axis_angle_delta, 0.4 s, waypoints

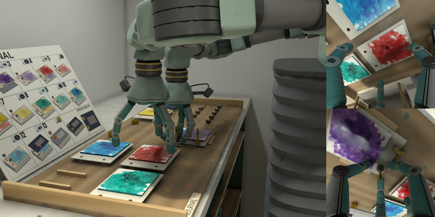R 457 57 33, 0 0 -100, 0 100 0, 45, tips 0 -34 146, 25 14 147, -25 15 146. L 477 215 68, 0 2 -100, 0 -100 -2, 131, tips 0 73 147, 64 -36 147, -63 -37 147. Base. Camera 201 937 325, 31 -92 -23, -95 -32 0

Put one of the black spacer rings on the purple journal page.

right position: -0.2 -0.8 3.4; rotation: 0.86 0.51 -0.01 0.1; gripper: 4.3; thumb: 0.0 0.4 0.1; index: 0.0 0.0 0.0; middle: 0.0 0.0 0.0
left position: 0.0 0.0 0.0; gripper: 13.1; index: 0.1 0.0 0.0; middle: 0.0 0.0 0.0
base: 0.0 0.0 0.0
